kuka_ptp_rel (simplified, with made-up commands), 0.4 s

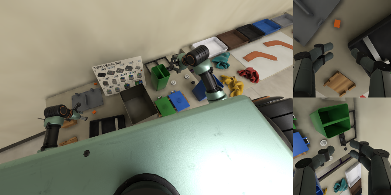R joints 2 33 124 27 -87 18, 520 -330 374, 57 0 -82, 82 0 57, 32, tips 0 -25 146, 12 24 147, -12 24 146. L joints -7 31 97 31 -80 50, 416 397 152, 15 -2 -99, -68 -73 -9, 37, tips 0 28 145, 12 -26 147, -12 -26 147. Torso joints 906. Base. Camera 111 -16 884, 40 -11 -91, -27 -96 0

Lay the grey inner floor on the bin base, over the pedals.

R: GRIP(31.9)
L: PTP_REL {A1 9.43, A2 -2.13, A3 -8.82, A4 -1.87, A5 0.43, A6 10.71}
L: GRIP(36.6)
